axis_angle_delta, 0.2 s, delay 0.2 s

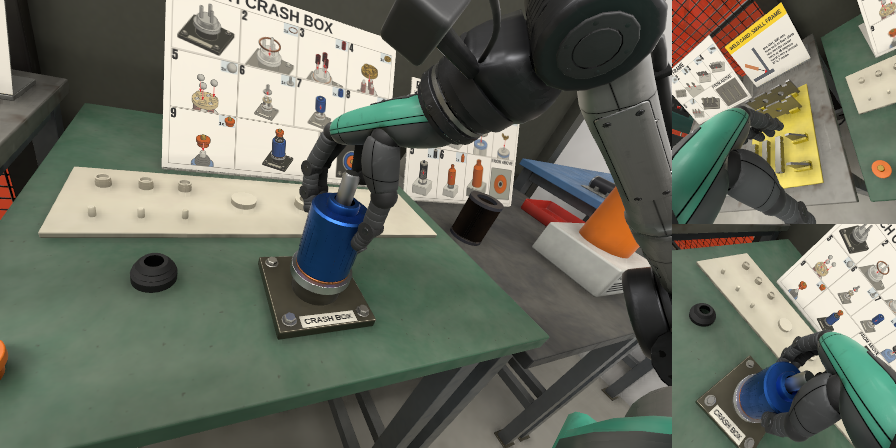R 434 -270 108, -1 -1 -100, 100 -1 -1, 53, tips 15 13 125, 24 80 125, 6 81 125, -10 42 56, -22 41 51. L 469 84 285, 0 0 -100, -100 0 0, 96, tips 15 12 123, 21 -106 124, 4 -106 125, -13 -107 122, -28 -104 102. Base. Head -42 14. Camera 256 -62 265, 56 -65 -51, -61 -74 27

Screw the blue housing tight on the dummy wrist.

right position: 0.0 -0.1 -0.1; rotation: -0.01 -0.01 -1.00 20.6; gripper: 3.9; thumb: 0.1 1.2 -0.1; index: -0.2 -0.7 0.0; middle: -0.1 -0.9 -0.1; ring: 0.0 0.0 0.0; little: 0.0 0.0 0.0
left position: 0.0 -0.1 0.0
base: 0.0 0.0 0.0
